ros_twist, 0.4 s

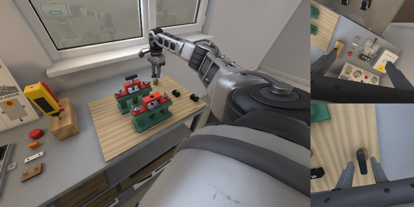R 511 -525 83, 0 0 -100, 98 -21 0, 37. L 405 161 505, 0 0 -100, 0 100 0, 110. Base. Head -48 44. Camera 95 -61 430, 49 -53 -69, -74 -67 0

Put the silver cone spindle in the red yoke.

right_twist: {linear: {x: 0.000, y: 0.000, z: 0.000}, angular: {x: 0.00, y: 0.00, z: 0.00}}
right_gripper: {position: 0.000}
left_twist: {linear: {x: 0.000, y: 0.000, z: 0.000}, angular: {x: 0.00, y: 0.00, z: 0.00}}
left_gripper: {position: 0.110}
cmd_vel: {linear: {x: 0.000, y: 0.000}, angular: {z: 0.000}}
head: {pan: 0.00, tilt: 0.00}
